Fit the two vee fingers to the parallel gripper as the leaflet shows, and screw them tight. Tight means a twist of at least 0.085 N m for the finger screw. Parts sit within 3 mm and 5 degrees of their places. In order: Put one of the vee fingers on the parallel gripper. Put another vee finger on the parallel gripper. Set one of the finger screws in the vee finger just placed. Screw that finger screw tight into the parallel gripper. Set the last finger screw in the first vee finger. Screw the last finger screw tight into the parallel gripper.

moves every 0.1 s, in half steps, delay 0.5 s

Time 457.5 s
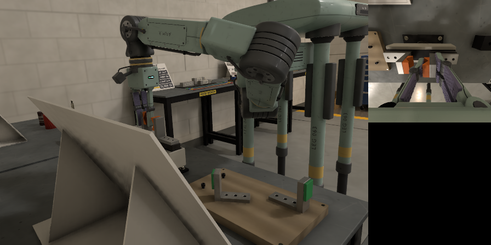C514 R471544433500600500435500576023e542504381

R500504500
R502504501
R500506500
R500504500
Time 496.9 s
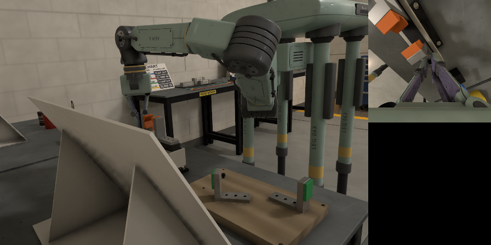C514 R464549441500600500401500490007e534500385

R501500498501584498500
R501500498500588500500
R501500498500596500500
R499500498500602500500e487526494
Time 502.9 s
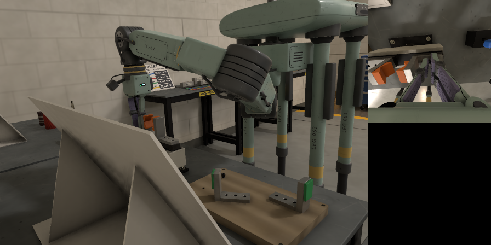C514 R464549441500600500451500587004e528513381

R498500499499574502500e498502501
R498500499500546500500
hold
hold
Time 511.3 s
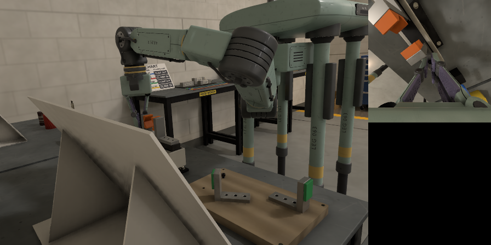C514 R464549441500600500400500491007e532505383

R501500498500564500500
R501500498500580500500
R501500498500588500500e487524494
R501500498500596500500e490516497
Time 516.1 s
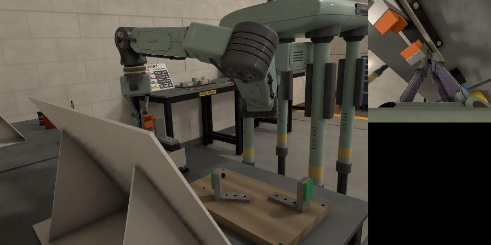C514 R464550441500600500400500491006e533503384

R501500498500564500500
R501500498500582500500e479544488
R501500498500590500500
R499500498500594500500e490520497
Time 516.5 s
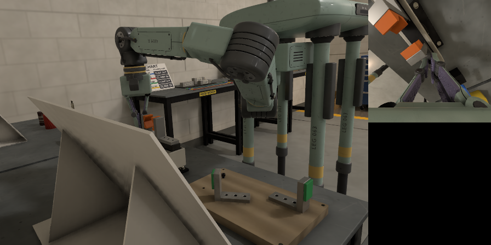C514 R465550441500600500400500491005e533503384

R499500498500602500500
R499500498500604500500e498502499
R499498498500606500500e500496500
R499498498499602502500e502494501
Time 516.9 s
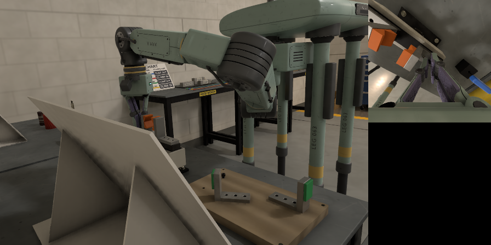C514 R464550441500600500405500530005e530509382

R498498499499604502500e501492502
R498498499500598500500e499496502
R498498499500594500500e499496502
R498498499499586502500e501496502
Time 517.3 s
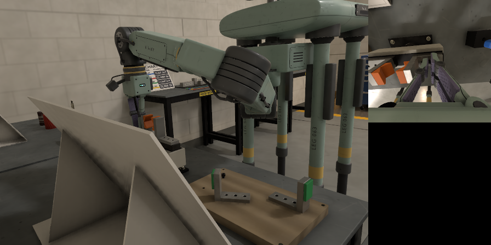C514 R464550441500600501451500587004e528513381

R498498499499574502500
R498498499500544500500
hold
hold
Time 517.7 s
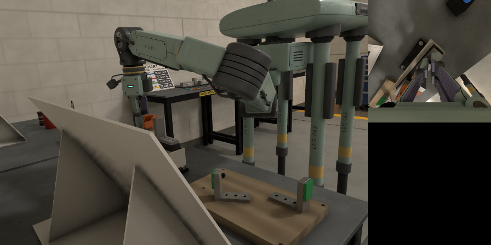C514 R464550441500600501525499597004e528512381

hold
R500498500499500502514
R500498500499500502508
hold
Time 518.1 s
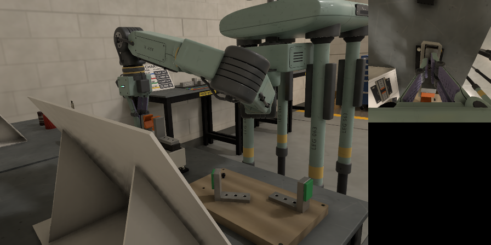C514 R464550441500600501570499572004e527514381

hold
R500502500500482500500
R501502498500452500500
R502500499500428500500
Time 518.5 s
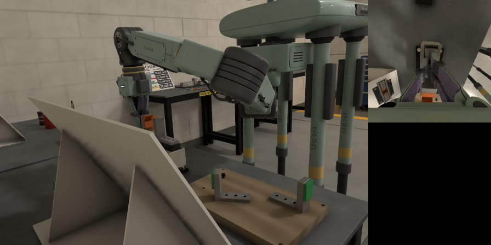C514 R464549441500600500571500571007e527514381

R502498501500414500500
R502500501500406500500
R501500498500400500500e513476506
R502500501500400500500e506490502
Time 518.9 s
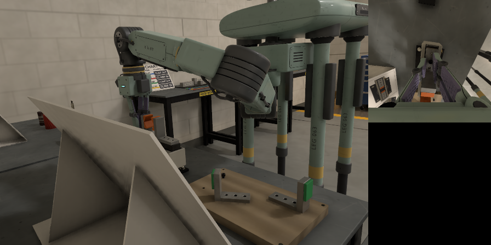C514 R464550441500600500558500581014e528512382

R502500501500396500500e502500501
R502500501500394500500e497510497
R500500500500396500500e499504498
R502500501500398500500e499502498
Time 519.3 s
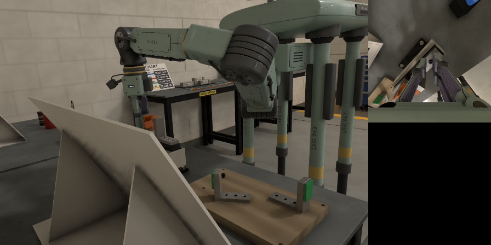C514 R464550441500600500501500600014e532504383

R501500502500402500500e504494501
R499500502502410501500e500502500
R499500502500418500500e501494502
R500500500500440500500
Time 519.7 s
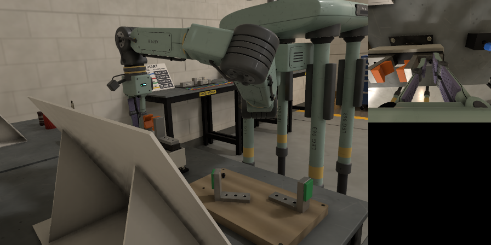C514 R464550441500600500425500566014e533504383

R500500500500472500500
R500500500
hold
R500500500500502500486
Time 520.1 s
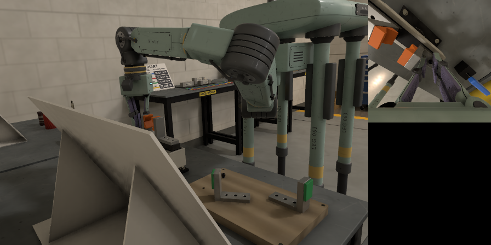C514 R465550441500600500400500510014e533504383

hold
hold
hold
hold
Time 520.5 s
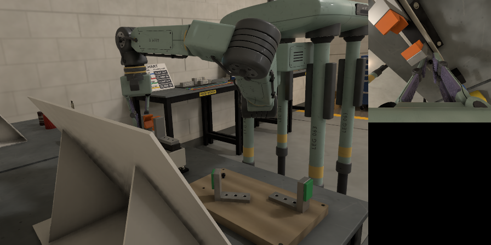C514 R465550441500600500400500490014e534502384

hold
hold
hold
R501500498500524500500
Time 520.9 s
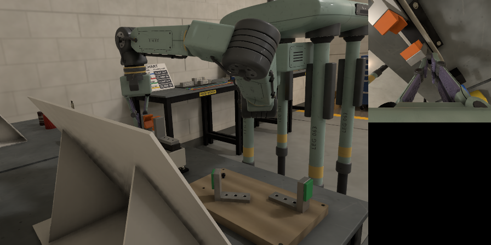C514 R464550441500600500400500491007e534502384

R501498498500548500500
R501500498501558498500
R501500498500558500500
R501500498500560500500e484534491
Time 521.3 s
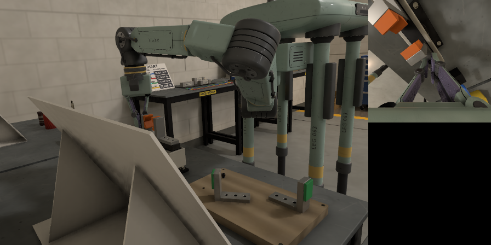C514 R465550441500600500400500491005e534502384

R501498498500560500500
R501498498500558500500
R501498498500558500500e494510498
R501498498500558500500e502496501
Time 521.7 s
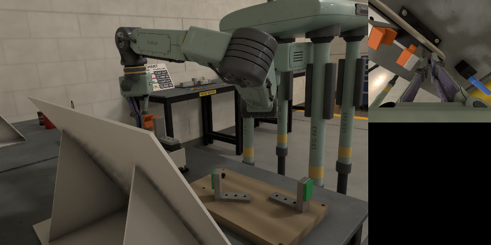C514 R465550441500600500403500525005e532505383

R499500498500560500500
R499500498500560500500e499498502
R499500498500558500500e503488503
R498498499498558499500
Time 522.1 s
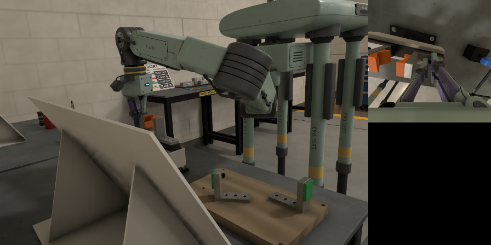C514 R464550441500600500427500568005e528512381

R498498499498558499500
R498498499500558500500e501496502
R498498499500558500500
R498498499500558500500e500504500
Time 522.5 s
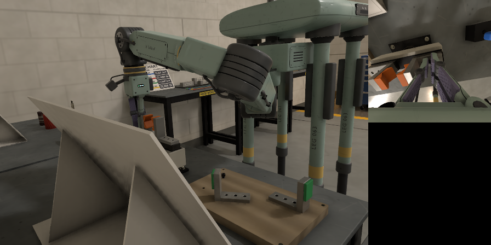C514 R464550441500600501464499593004e529512381

R498498499500558500500e506490502
R498500499499558502500
R498500499499558502500e499504498
R498500499500558500500e506488502
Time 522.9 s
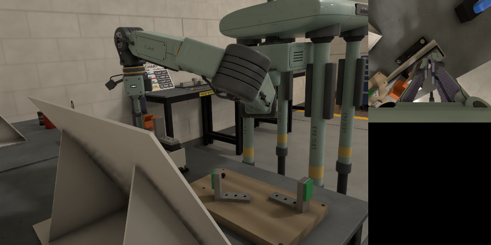C514 R464550441500600500502500600004e528513381

R498500499500554500500
R498500499500532500500
hold
hold
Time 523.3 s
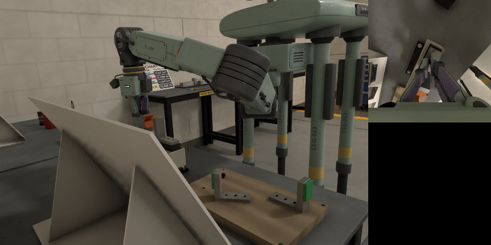C514 R464550441500600500549500587004e527513382

R501500498500498500514
R501500498500498500508
hold
hold
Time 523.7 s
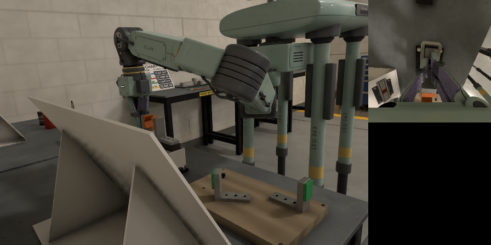C514 R464550441500600500571500571004e527513382

hold
R500500500500500500500
R499500502500494500500
R500500500500468500500
R502500499500440500500
R502500499500420500500
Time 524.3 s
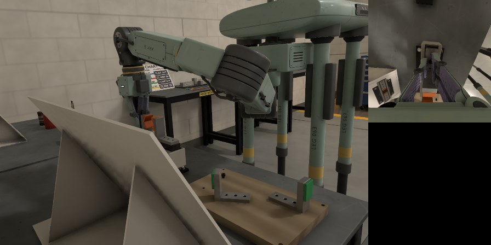C514 R464550441500600500570500571014e528513382

R502500501500410500500
R502500501500404500500e513476506
R502500501500402500500e506490502
R500500500500396500500e502498501
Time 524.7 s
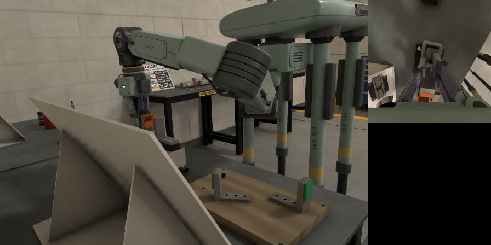C514 R464550441500600500558500582014e528511382

R502500501500394500500e500502500
R502500501500394500500e502496501
R502500501500398500500e500500500
R501500502500402500500e496506499
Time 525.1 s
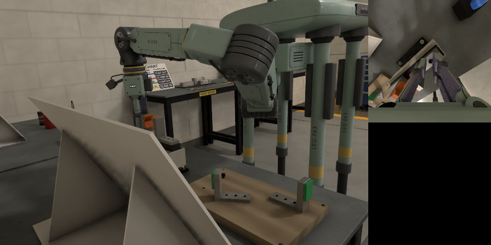C514 R464550441500600500484500599014e533504384

R499500502500408500500e496506499
R499500502500412500500e498500499
R500500500500426500500e496506499
R500500500500456500500
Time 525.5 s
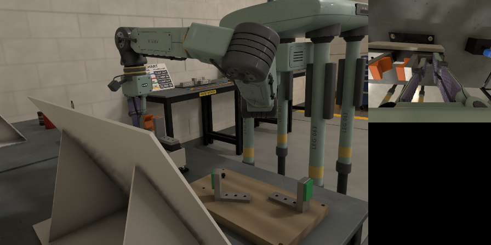C514 R465550441500600500418500557014e533503384

R500500500500486500500
hold
R500500500500500500486
R500500500
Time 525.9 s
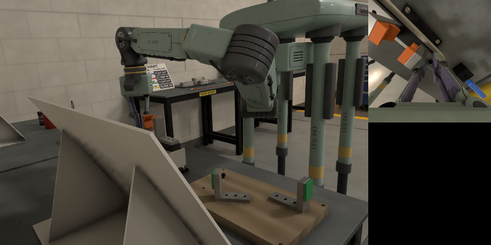C514 R465550441500600500400500503014e533504383

hold
hold
hold
hold
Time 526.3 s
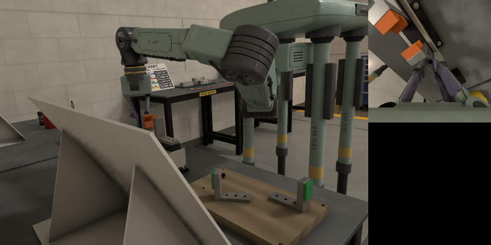C514 R465550441500600500400500490014e532504383

hold
hold
hold
R502500501501516498500
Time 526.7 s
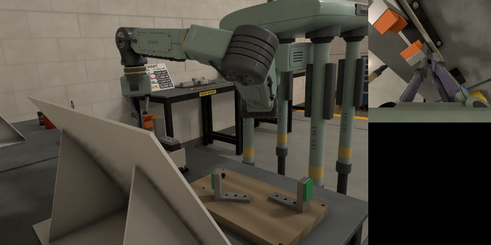C514 R464550441499600500400499490007e532504383

R502500501501530498500
R500500500500534500500
R500500500500536500500e487522494
R500500500500538500500
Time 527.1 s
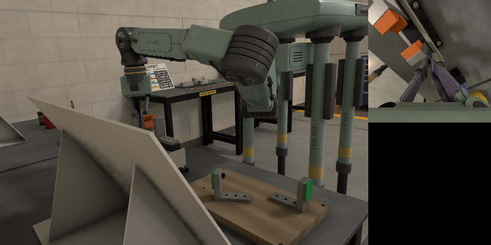C514 R465550441499600500400500491005e533504383

R501500498500536500500
R501500498500536500500
R501500498500536500500
R500500500500536500500
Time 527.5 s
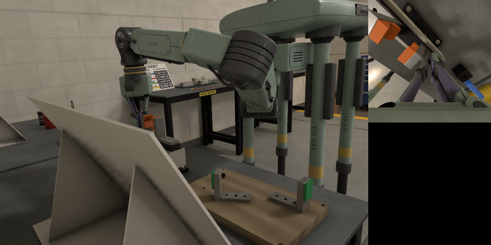C514 R465550441500600500401500511005e531507383

R500500500500536500500e498502501
R500500500500536500500e505488504
R501500498500536500500
R501500498500534500500
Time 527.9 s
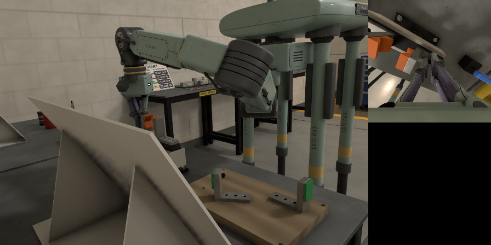C514 R464550441500600501408500538004e529511382

R501500498498534499500
R500500500498534499500e501494502
R500500500500536500500e510482503
R501500498500536500500
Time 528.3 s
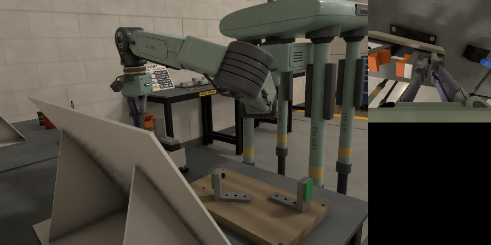C514 R464550441500600501421500562004e529511382

R501500498500536500500
R501500498500536500500
R500500500500536500500e500496500
R500500500500534500500e508482502
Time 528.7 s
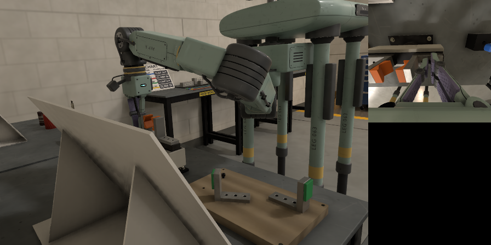C514 R464550441500600500440500580004e528512381

R501500498500534500500
R501500498500536500500
R499500498500536500500
R498500499498536499500
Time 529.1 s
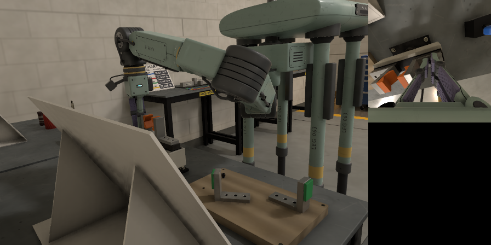C514 R464550441500600501465500594004e528513381

R498500499498534499500e501496502
R501498498500534500500e512482503
R501498498500534500500
R500498500499536502500
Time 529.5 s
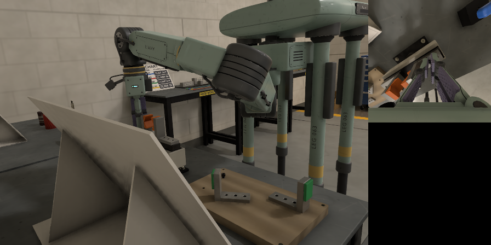C514 R464550441500600501491499600004e528512381

R500498500499536502500
R498498499500536500500e501496502
R498498499500536500500e509480505
R498498499500536500500
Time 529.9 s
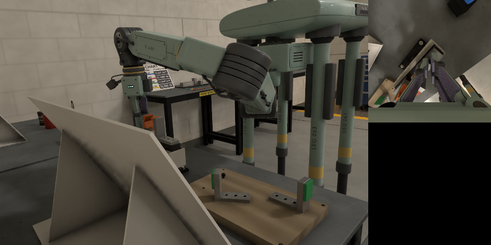C514 R464550441500600501518499598004e528512382

R500498500500536500500
R500500500500536500500
R500500500500532500500e500496500
R500500500500520500500
